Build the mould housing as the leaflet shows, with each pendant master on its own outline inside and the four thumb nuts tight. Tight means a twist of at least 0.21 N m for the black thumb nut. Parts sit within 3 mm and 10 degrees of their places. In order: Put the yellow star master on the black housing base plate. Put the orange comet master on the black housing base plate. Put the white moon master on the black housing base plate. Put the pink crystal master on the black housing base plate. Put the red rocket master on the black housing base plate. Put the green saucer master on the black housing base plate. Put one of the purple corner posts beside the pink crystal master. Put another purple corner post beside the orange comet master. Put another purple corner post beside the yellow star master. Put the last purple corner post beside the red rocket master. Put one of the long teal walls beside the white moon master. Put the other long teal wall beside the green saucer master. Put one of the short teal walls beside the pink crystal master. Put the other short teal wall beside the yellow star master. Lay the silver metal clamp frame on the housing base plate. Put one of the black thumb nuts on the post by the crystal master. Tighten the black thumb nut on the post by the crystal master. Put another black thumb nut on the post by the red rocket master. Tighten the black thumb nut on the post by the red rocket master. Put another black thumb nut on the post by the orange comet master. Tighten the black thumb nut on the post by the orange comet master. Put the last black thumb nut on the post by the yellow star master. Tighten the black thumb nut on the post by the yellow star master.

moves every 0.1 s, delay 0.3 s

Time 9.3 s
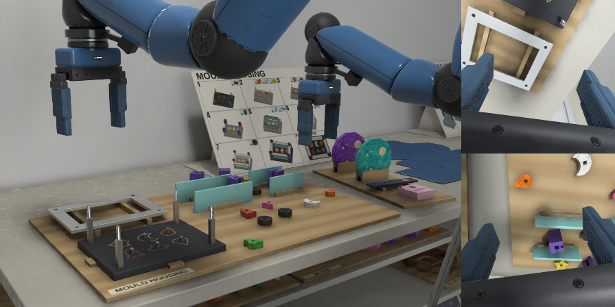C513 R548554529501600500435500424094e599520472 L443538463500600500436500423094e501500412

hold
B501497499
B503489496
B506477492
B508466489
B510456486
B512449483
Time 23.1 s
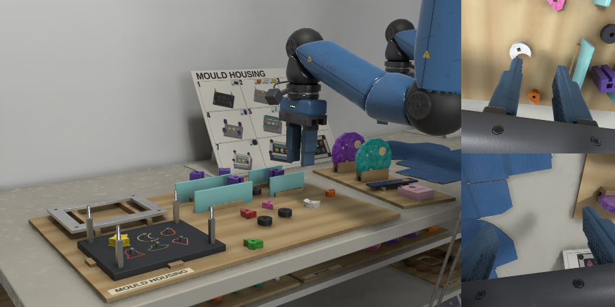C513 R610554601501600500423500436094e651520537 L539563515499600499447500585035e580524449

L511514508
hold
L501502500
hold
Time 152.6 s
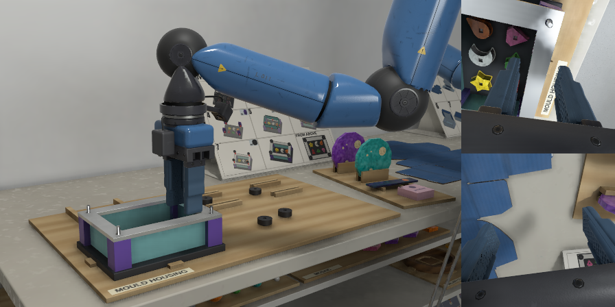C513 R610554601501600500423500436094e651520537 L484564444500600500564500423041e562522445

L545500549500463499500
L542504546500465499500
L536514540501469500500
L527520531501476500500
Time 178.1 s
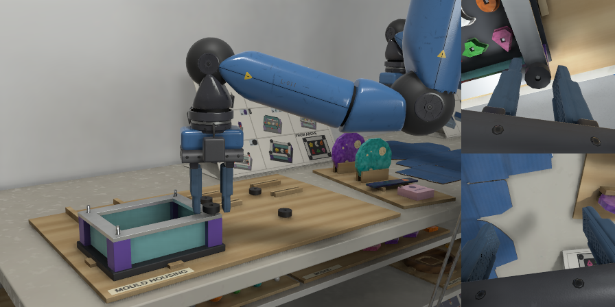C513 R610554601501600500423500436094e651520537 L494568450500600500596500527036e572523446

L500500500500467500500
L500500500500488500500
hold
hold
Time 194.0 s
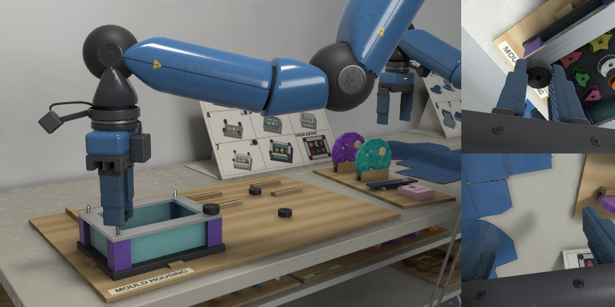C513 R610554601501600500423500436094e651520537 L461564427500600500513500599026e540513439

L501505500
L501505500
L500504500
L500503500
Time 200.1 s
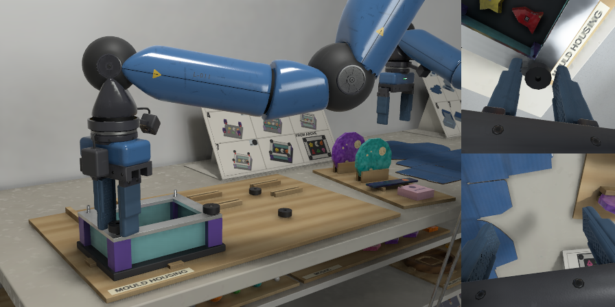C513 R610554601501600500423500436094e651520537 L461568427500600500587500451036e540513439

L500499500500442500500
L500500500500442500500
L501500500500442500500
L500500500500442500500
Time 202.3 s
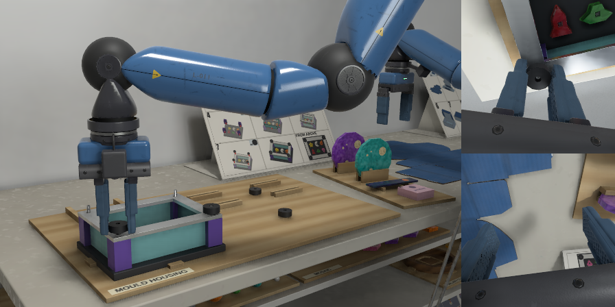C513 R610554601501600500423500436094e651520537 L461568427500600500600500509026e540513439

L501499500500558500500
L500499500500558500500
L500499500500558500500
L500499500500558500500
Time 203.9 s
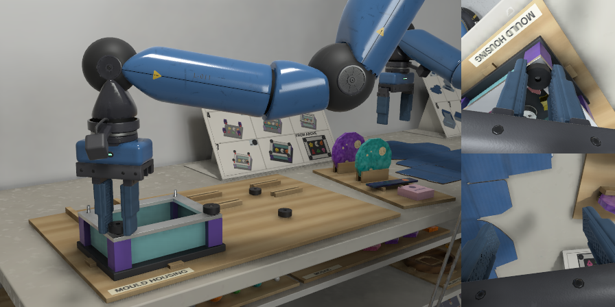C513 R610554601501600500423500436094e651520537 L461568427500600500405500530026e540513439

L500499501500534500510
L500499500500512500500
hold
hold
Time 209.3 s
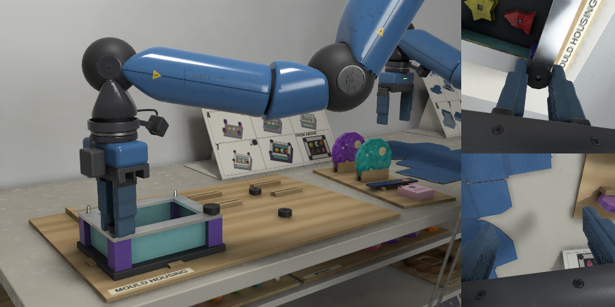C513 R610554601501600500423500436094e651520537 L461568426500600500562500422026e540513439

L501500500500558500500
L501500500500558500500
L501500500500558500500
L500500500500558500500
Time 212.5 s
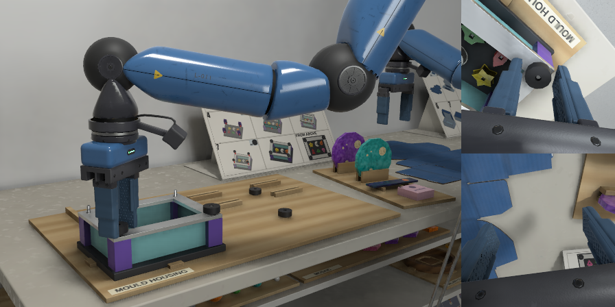C513 R610554601501600500423500436094e651520537 L461568426500600500474500404036e540514439

L500499499500442500500
L501500500500442500500
L501500500500442500500
L500499500500442500500
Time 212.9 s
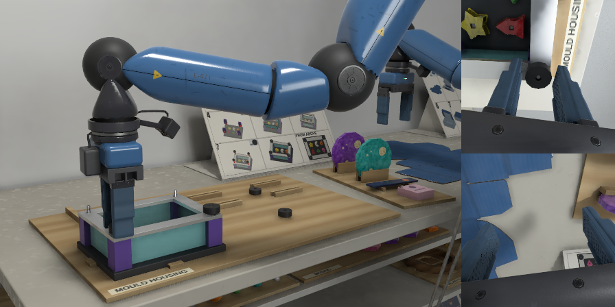C513 R610554601501600500423500436094e651520537 L461568426500600500558500418036e540513439

L500499500500442500500
L500500500500442500500
L500500500500442500500
L500500500500442500500
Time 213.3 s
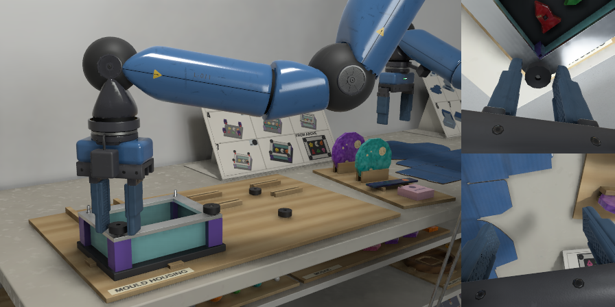C513 R610554601501600500423500436094e651520537 L461568427500600500600500494036e540513439

L500500500500442500500
L500500500500442501500
L500500500500446501464
L501500500500466500500
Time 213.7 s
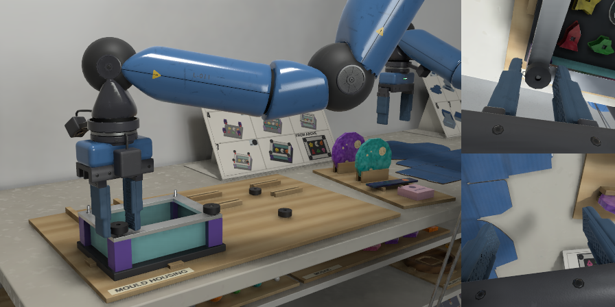C513 R610554601501600500423500436094e651520537 L461568427500600500568500573036e540513439

hold
hold
L500500500500500500500
hold
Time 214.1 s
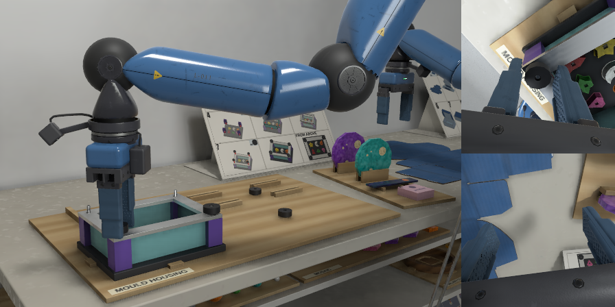C513 R610554601501600500423500436094e651520537 L461568427500600500512500599036e540513439

hold
hold
L500500500500525500500
L500500500500550500500
L500500500500557500500
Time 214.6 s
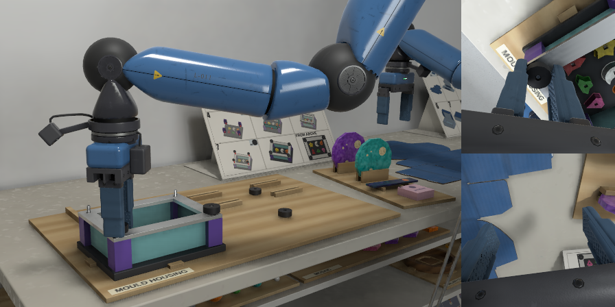C513 R610554601501600500423500436094e651520537 L461568427500600500512500599026e540513439

L500500500500557500500
L500500500500558500500
L500500500500558500500
L500500500500558500500
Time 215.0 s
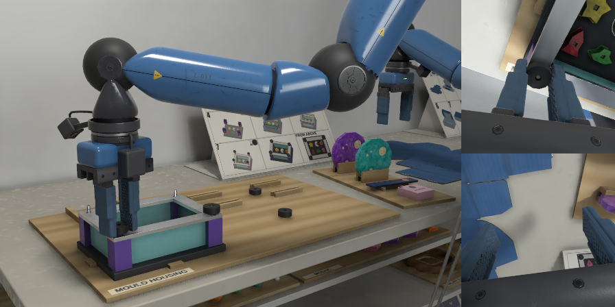C513 R610554601501600500423500436094e651520537 L461568427500600500573500569026e540513439

L500500500500559500500
L500500500500558500500
L500500500500558500500
L500500500500558500500
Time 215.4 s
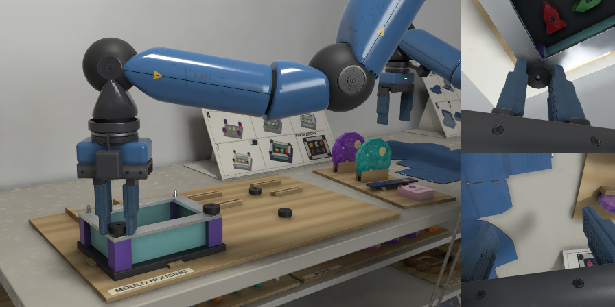C513 R610554601501600500423500436094e651520537 L461568427500600500599500487026e540513439

L500500500500558500500
L500500500500558500500
L500500500500558500500
L501500500500558500500
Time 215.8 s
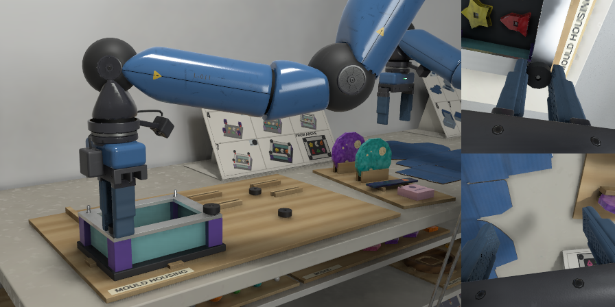C513 R610554601501600500423500436094e651520537 L461568426500600500552500415026e540513439

L501500500500558500500
L501500500500558500500
L500500500500558500500
L500500500500558500500
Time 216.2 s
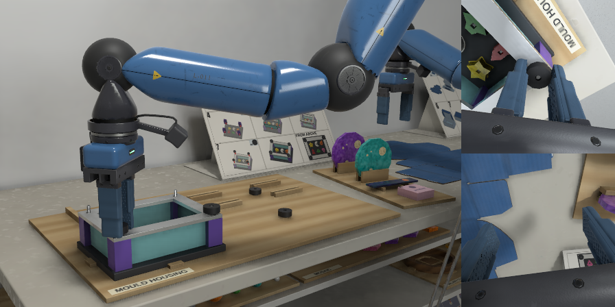C513 R610554601501600500423500436094e651520537 L461568426500600500467500406026e540513439

L500500500500558500500
L500500500500559500500
L500500500500558500500
L500500500500558500500
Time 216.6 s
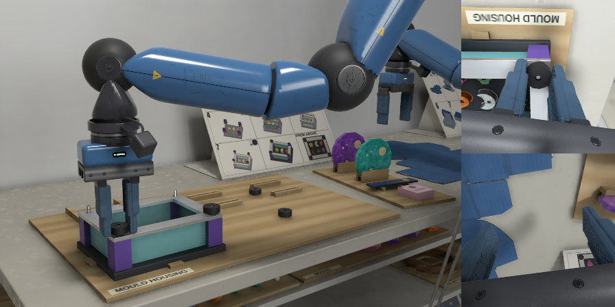C513 R610554601501600500423500436094e651520537 L461568427500600500406500465026e540513439

L500500500500558500500
L500500500500558500500
L500500500500554500515
L500500500500534500510
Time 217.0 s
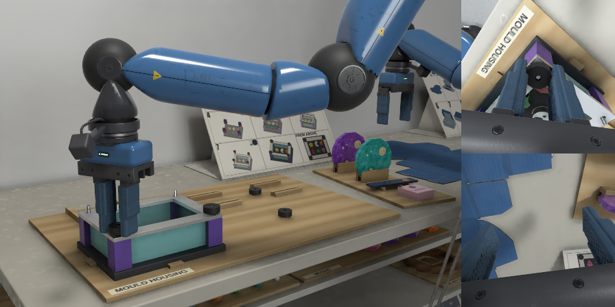C513 R610554601501600500423500436094e651520537 L461568427500600500414500551026e540513439

L500500500500512500500
hold
hold
hold
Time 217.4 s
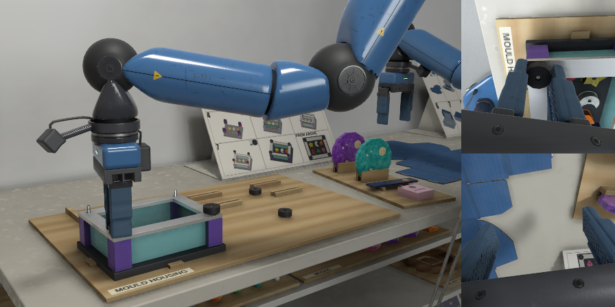C513 R610554601501600500423500436094e651520537 L461568427500600500461500592026e540513439

L500500500500496500500
L500499500500478500500
L500499500500459500500
L500499499500450500500
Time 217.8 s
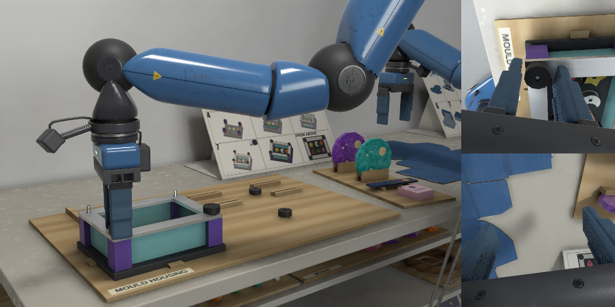C513 R610554601501600500423500436094e651520537 L461568427500600500460500592036e540513439

L500500499500449500500
L500500500500449500500
L501500500500449500500
L501499500500448500500
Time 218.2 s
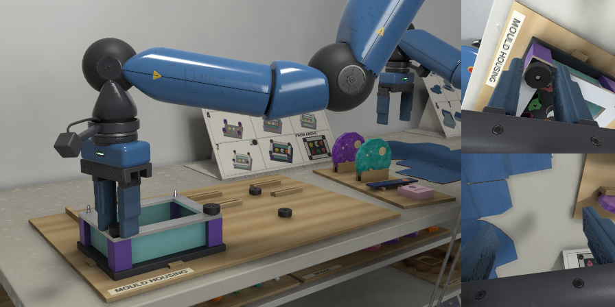C513 R610554601501600500423500436094e651520537 L461568427500600500415500552036e540513439

L500499500500448500500
L500500500500449500500
L500500500500449500500
L500500500500449500500
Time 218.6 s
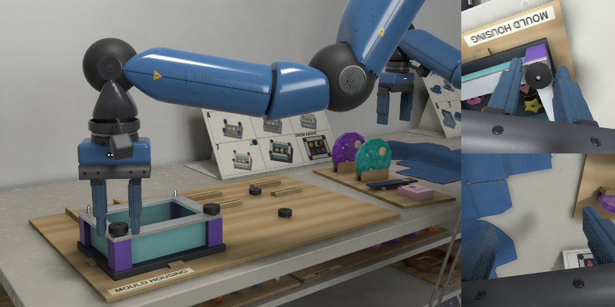C513 R610554601501600500423500436094e651520537 L461568427500600500403500476036e540513439

L500499500500449500500
L500499500500448500500
L500500500500448500500
L500500500500449500500
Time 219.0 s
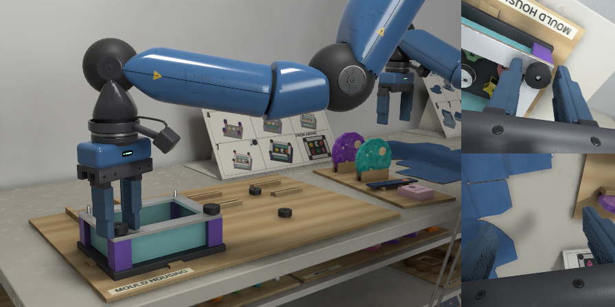C513 R610554601501600500423500436094e651520537 L461568426500600500447500415036e540513439

L500500500500453500464
L500500500500470500500
hold
hold
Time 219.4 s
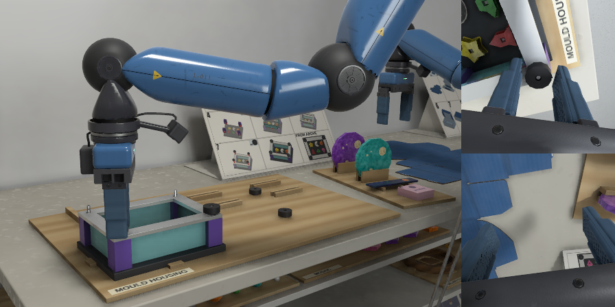C513 R610554601501600500423500436094e651520537 L461568426500600500522500403036e540513439

hold
hold
hold
hold
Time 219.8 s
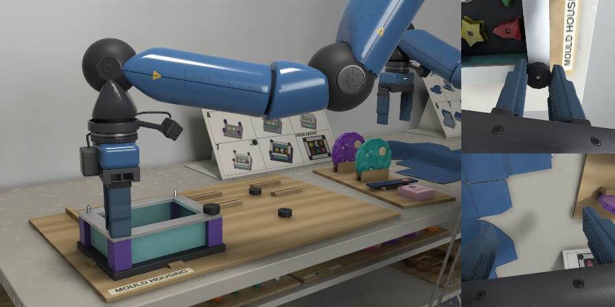C513 R610554601501600500423500436094e651520537 L461568426500600500539500408027e540513439

L500499500500523500500
L500499500500547500500
L500499500500554500500
L501500500500555500500
L500500500500555500500
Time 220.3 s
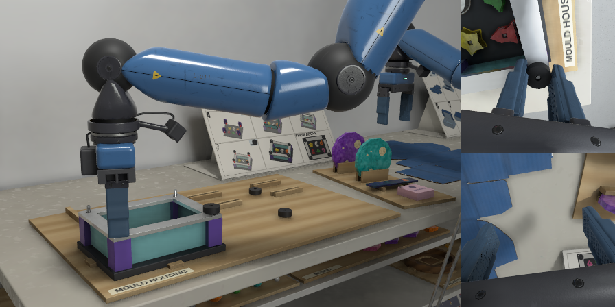C513 R610554601501600500423500436094e651520537 L461568426500600500515500401026e540513439

L500500500500555500500
L500500500500555500500
L500500500500556500500
L500500500500555500500
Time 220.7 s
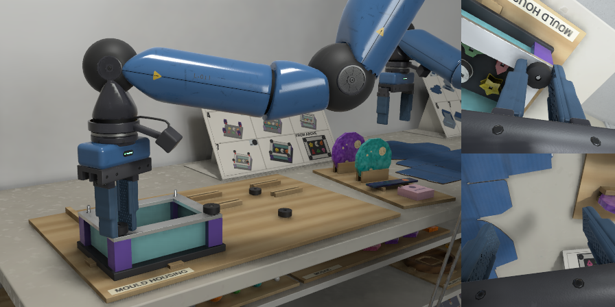C513 R610554601501600500423500436094e651520537 L461568426500600500437500422026e540513439

L500500500500554500500
L500500500500549500500
L500499499500543500500
L500499499500535500500
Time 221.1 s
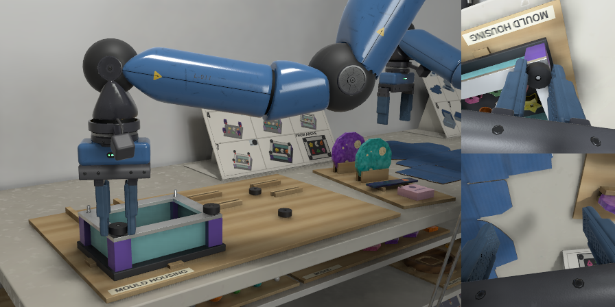C513 R610554601501600500423500436094e651520537 L461568427500600500400500495026e540513439

L500499500500527500500
L500499500500521500500
L500499500500515500500
L501500500500509500500
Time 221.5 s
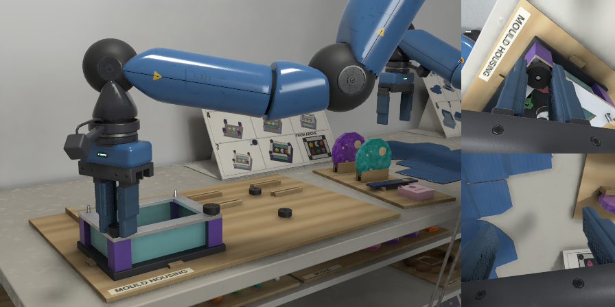C513 R610555601501600500423500436094e651520537 L461568427500600500414500551026e540513439

hold
hold
L501499500500501500514
L501499500500501500510
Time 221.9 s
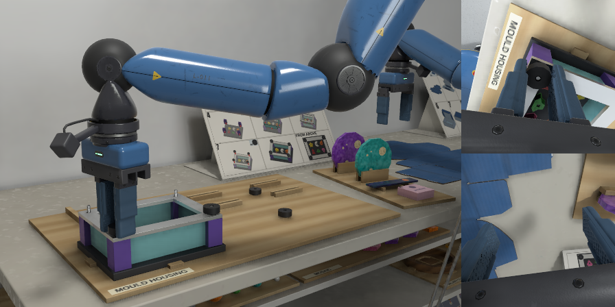C513 R610554601501600500423500436094e651520537 L461568427500600500425500566026e540513439

hold
hold
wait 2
L500499500
L499494500
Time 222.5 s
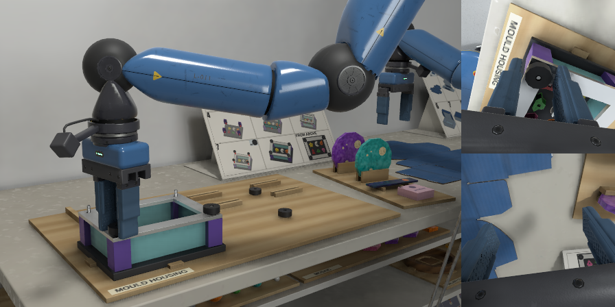C513 R610554601501600500423500436094e651520537 L461568427500600500425500566036e540513439

L500488500500499500505
L502487502500497500500
L507490506500493500500
L519495517500480500500
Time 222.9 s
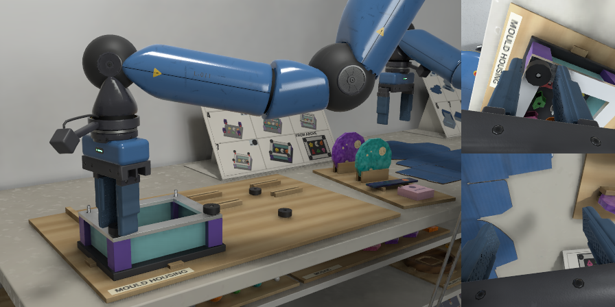C513 R610554601501600500423500436094e651520537 L461566427500600500425500566036e540513439

L530499529500466500500
L538500537500456500500
L542500539500452499500
L543500540501451499500
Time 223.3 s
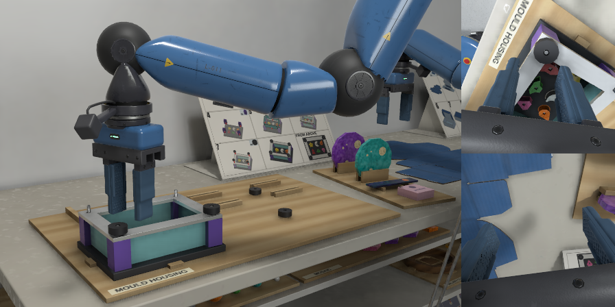C513 R610554601501600500423500436094e651520537 L466563432500600500412500548041e544515441

L541500540501452500500
L540500540500453500500
L539500539500454499500
L538500538501454499500
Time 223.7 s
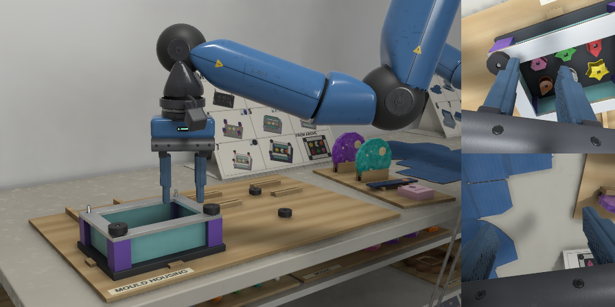C513 R610555601501600500423500436094e651520537 L484563449500600500402500478041e561521446

L537500537501455500500
L537501537501456500500
L537501537501457499500
L536501537501458499500
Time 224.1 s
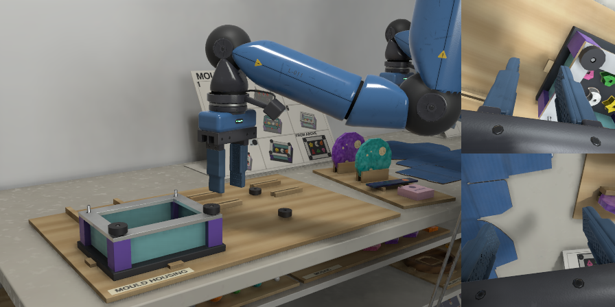C513 R610554601501600500423500436094e651520537 L501563466500600500440499420041e575523447

L535506535501459500500
L535516534501460500500
L528520527501468500500
L515517515501482499500
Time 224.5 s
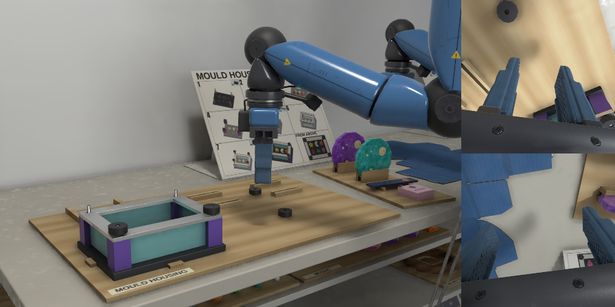C513 R610554601501600500423500436094e651520537 L518563482499600500501500400041e584524444

L505511506501493499500
hold
L501501500
hold
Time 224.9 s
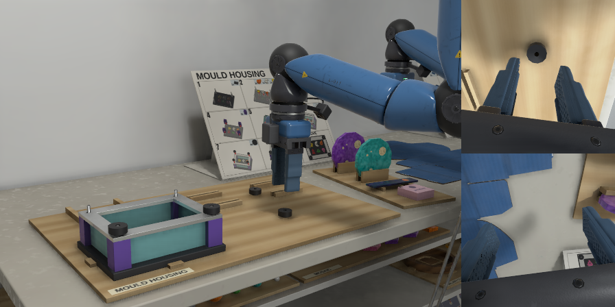C513 R610554601501600500423500436094e651520537 L527570492500600500539500408041e587523441

hold
L500500500
L500503500
L500511500
L500518500
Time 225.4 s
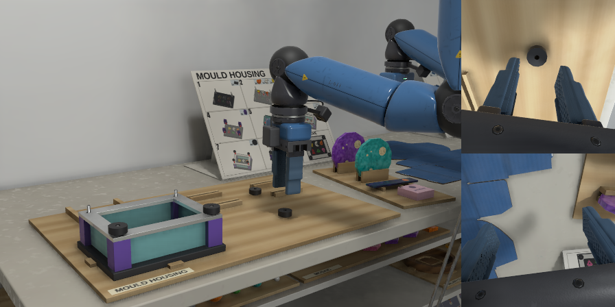C513 R610554601501600500423500436094e651520537 L528571492500600500539500408041e587523440

L501524499
L501525499
L501518500
L500509501
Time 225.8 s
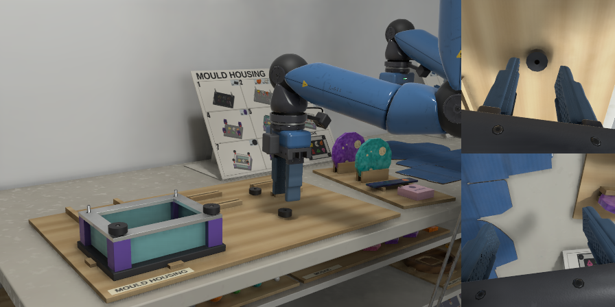C513 R610554601501600500423500436094e651520537 L528576492500600500539500408041e588523440

L500504500
hold
hold
L500499500500500500460
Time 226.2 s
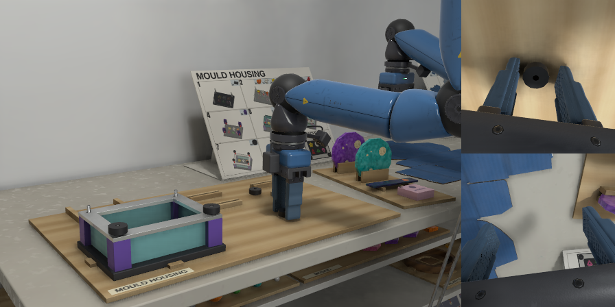C513 R610554601501600500423500436094e651520537 L528584492500600500539500408041e588523440

hold
hold
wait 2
L500500500
hold
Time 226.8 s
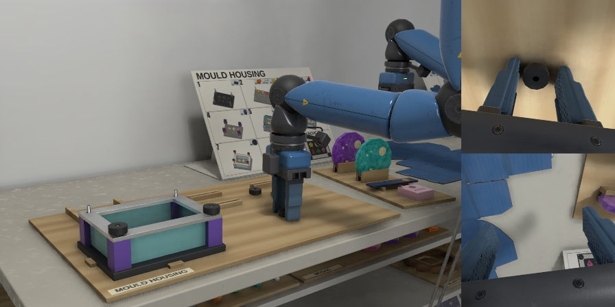C513 R610554601501600500423500436094e651520537 L528584492500600500539500408041e588523440

hold
L500494500
L498486500500498500500
L491474497500490500500
L482463494500479500500
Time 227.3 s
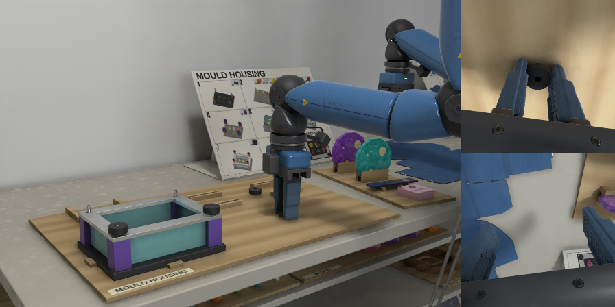C513 R610554601501600500423500436094e651520537 L528584492500600500539500408026e588523440

L471460490500465500500
L462464487499454500500
L458477485499449500500
L457490485500448500500
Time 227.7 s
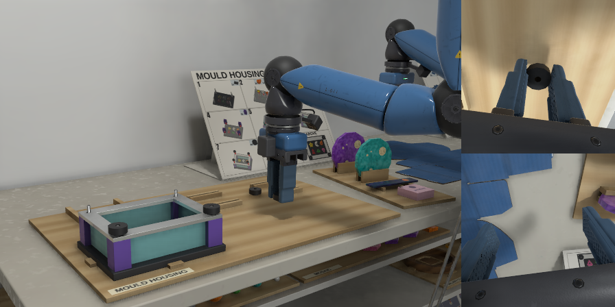C513 R610554601501600500423500436094e651520537 L524573491500600501554501416026e586524442

L457498485500449500500
L458500485499449500500
L458501485499448500500
L458501485500449501500
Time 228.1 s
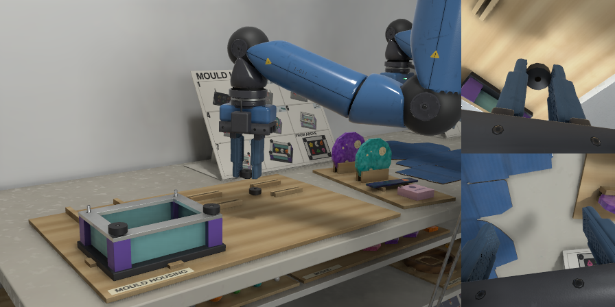C513 R610555601501600500423500436094e651520537 L506563485500600500597500475026e575523449

L460500486500451501500
L464499487500456501500
L475501491499470501500
L487503496499484501500
